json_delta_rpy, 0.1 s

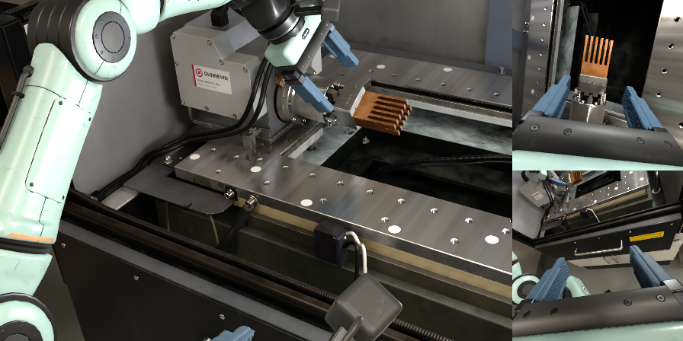R 258 -61 1179, 31 77 -56, 79 -54 -29, 94. L 447 597 1069, 56 6 -82, -63 -62 -47, 80. Camera 207 -373 1546, 9 84 -53, 98 -16 -10

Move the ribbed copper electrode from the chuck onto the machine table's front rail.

{"left": {"position": {"x": 8.0, "y": 4.4, "z": -13.1}, "rotation": {"roll": 0.3, "pitch": 0.0, "yaw": -0.1}}}
